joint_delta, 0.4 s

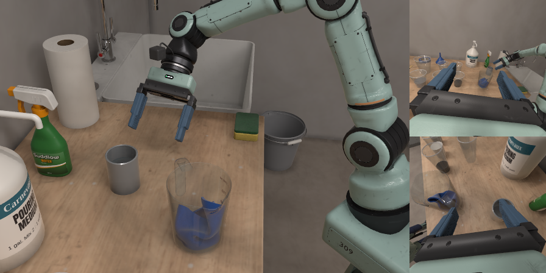R joints 80 1 27 97 45 65 68, 318 -458 167, 63 36 -69, 55 -83 6, 94. L joints -54 -46 -21 134 28 22 117, 230 77 378, 54 -84 -7, -84 -54 1, 94. Torso joints 305. Camera 666 134 643, -51 -63 -59, -79 61 3

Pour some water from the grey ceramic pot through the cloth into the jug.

R558700507420611523382500 L501500501499500501500500
